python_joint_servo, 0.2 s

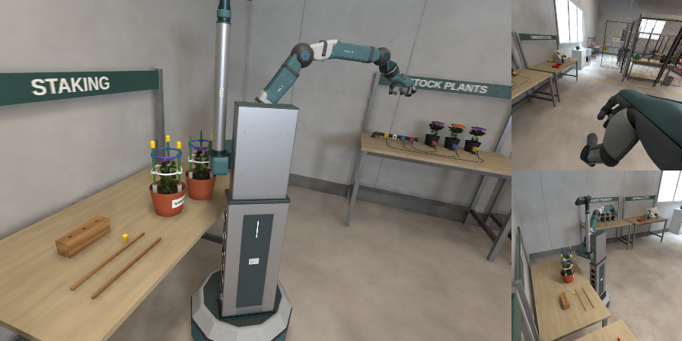R joints 94 24 68 40 49, 46 -697 1350, 43 -37 -83, -65 -76 0, 18, tips 17 24 106, 17 71 107, 6 43 74. Torso joints 708. Base. Camera -1141 284 1461, 90 -23 -38, -21 -97 9
arm.servo_j([1.640, 0.415, 1.182, 0.693, 0.848])
arm.gripper.move(0.018)
arm.move_thumb(0.017, 0.024, 0.106)
arm.move_index(0.017, 0.071, 0.107)
arm.move_middle(0.006, 0.043, 0.074)
torso.move(0.708)
base.move(0.000, 0.000, 0.000)

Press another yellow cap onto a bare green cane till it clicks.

arm.servo_j([1.590, 0.321, 1.365, 0.607, 0.791])
base.move(0.000, 0.000, 0.001)
